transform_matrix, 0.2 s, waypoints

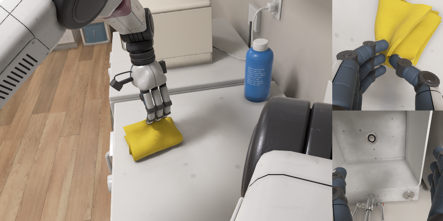R 507 22 547, 0 0 -100, 0 100 0, 126, tips 0 -75 145, 23 74 147, 0 74 147, -23 74 147. L 428 612 402, 6 -14 -99, -41 90 -15, 4, tips 0 11 144, 23 -8 147, 0 -10 147, -23 -8 147. Camera 430 -74 901, 3 81 -58, 99 -11 -9
right matrix: -1.000 -0.002 0.001 0.507 -0.002 1.000 0.002 0.022 -0.001 0.002 -1.000 0.547; gripper: 0.126; thumb: 0.000 -0.075 0.145; index: 0.023 0.074 0.147; middle: 0.000 0.074 0.147; ring: -0.023 0.074 0.147
left matrix: -0.911 -0.408 0.055 0.428 -0.412 0.900 -0.145 0.612 0.010 -0.155 -0.988 0.402; gripper: 0.004; thumb: 0.000 0.011 0.144; index: 0.023 -0.008 0.147; middle: 0.000 -0.010 0.147; ring: -0.023 -0.008 0.147

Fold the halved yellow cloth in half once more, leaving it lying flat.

right matrix: -1.000 -0.002 0.001 0.507 -0.002 1.000 0.001 0.022 -0.001 0.001 -1.000 0.547
left matrix: -0.960 -0.272 0.067 0.433 -0.280 0.927 -0.249 0.624 0.006 -0.258 -0.966 0.405; gripper: 0.001; thumb: 0.000 0.010 0.144; index: 0.023 -0.007 0.146; middle: 0.000 -0.007 0.146
